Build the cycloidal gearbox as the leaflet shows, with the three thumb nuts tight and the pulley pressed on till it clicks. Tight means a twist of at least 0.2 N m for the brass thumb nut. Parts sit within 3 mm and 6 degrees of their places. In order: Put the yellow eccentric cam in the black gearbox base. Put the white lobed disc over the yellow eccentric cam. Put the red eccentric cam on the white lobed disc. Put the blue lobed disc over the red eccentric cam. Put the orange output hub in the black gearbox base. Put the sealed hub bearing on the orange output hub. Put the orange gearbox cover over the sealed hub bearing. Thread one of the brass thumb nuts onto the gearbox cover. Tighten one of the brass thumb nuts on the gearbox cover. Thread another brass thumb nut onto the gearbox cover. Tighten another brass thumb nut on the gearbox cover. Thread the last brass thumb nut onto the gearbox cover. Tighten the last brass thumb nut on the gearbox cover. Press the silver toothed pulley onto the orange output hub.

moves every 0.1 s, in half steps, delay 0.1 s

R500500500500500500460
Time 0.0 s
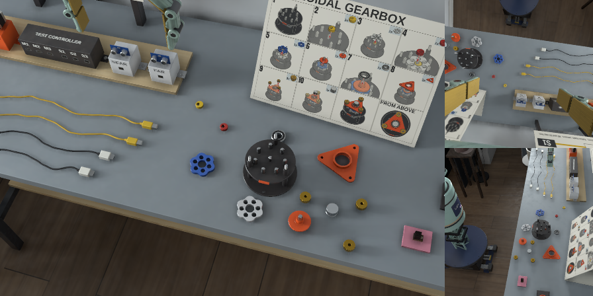C559 R439712439500600500404500529176e422583331

R504508502500504500460
R507518507500510500460
R516540514500520500500
R525562523500530500460
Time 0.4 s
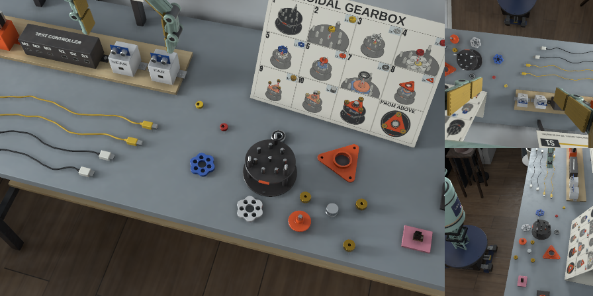C559 R440714440500600500406500534159e422584332

R534582531500538500460
R538594533500544500460
R538598533502548500460
R538598533504548499460
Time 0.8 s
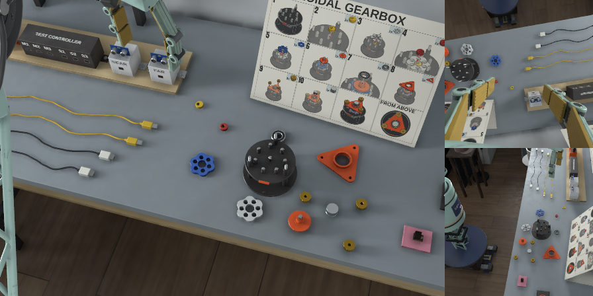C559 R447732447499600498420500560112e427592343

R540596533504548499460
R540596533502548498460
R540598535502546498460
R540600535504546497500
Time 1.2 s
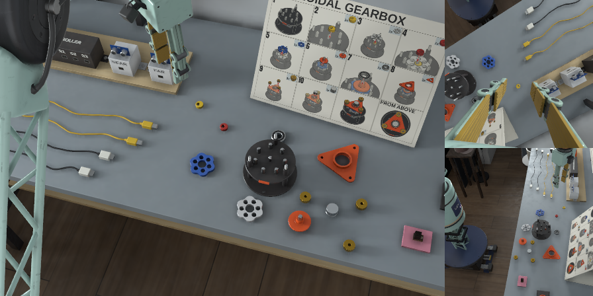C559 R456752453499600498446501584054e433605355

R536598531504546497500
R531598526504546499500
R523594521504544499500
R516588514504540499500
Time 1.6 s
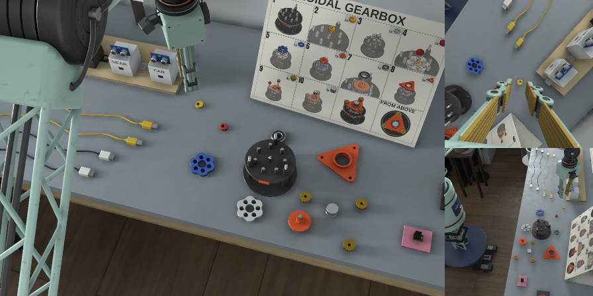C559 R463773460499600498477502597036e439619366

R509570507504532497500
R505550505504520497500
R500524500502510498500
R500508500
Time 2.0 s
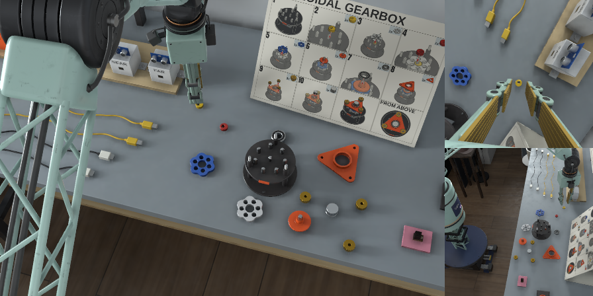C559 R465787461500600499497501600036e442628373

hold
R500500500502500500500
hold
hold
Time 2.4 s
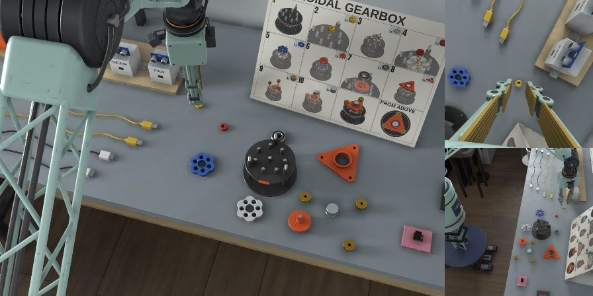C559 R465787461500600500498500600036e442628373

R500506502
R500518500
R502532500
R502544500
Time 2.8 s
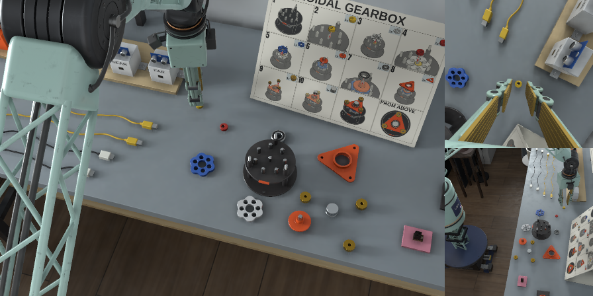C559 R465790461500600500498500600036e442629373

R502544500
R500536500
R500518500502500498500
R500508500
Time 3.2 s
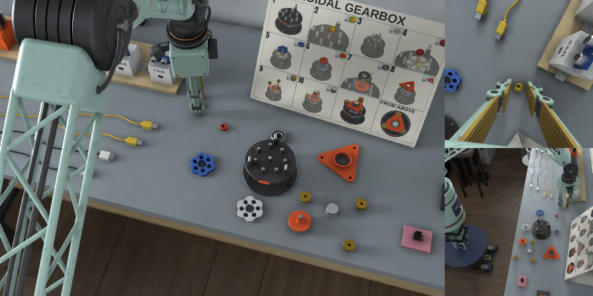C559 R465798461500600500498500600036e443634376

hold
hold
R500502500500500500464
hold
hold
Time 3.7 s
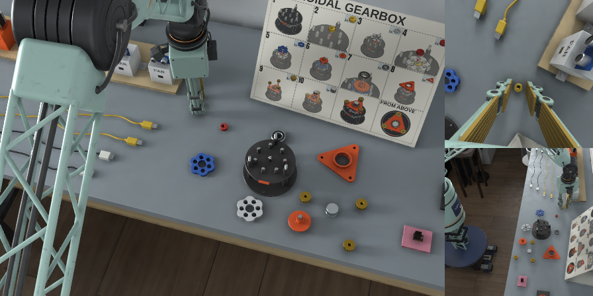C559 R465798461500600500498500600036e443634376

hold
hold
hold
R500496500
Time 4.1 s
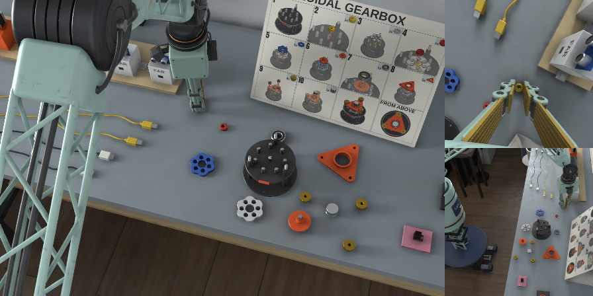C559 R465798461500600500498500600019e443634376

R500486500
R502468496500502500500
R514446484500506500500
R526428467500510500500
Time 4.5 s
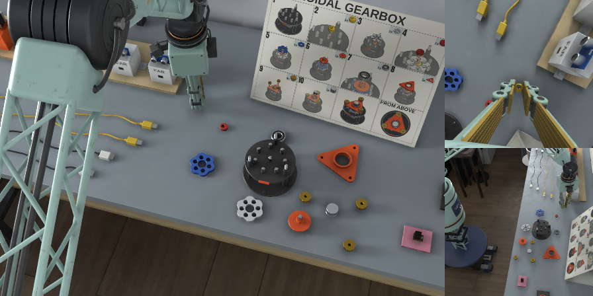C559 R465794461500600501499499600019e443632375

R543428449498512502500
R555438434498514502500
R564452426496514501500
R567458420496512501500
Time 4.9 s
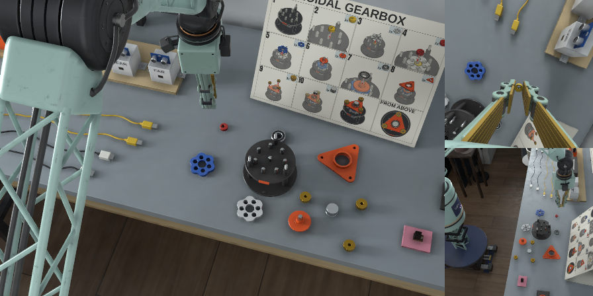C559 R475780449500600502509498600019e446619365

R571466420496512499500
R571468418496514499500
R569470418496514499500
R569472418496512499500
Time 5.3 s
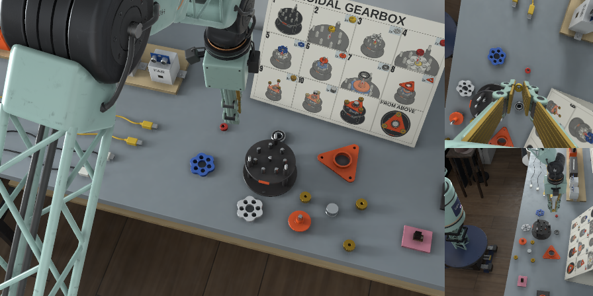C559 R489773433500600502518498598019e454609353

R571480418496512499500
R569494420496512499500
R557518435496512499500
R540536453496510499500
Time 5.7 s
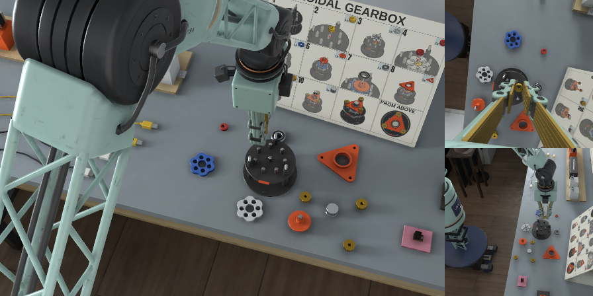C559 R504770416499600502527498596019e462602342

R523542475496506498500
R509532491498504498500
R502516498
hold
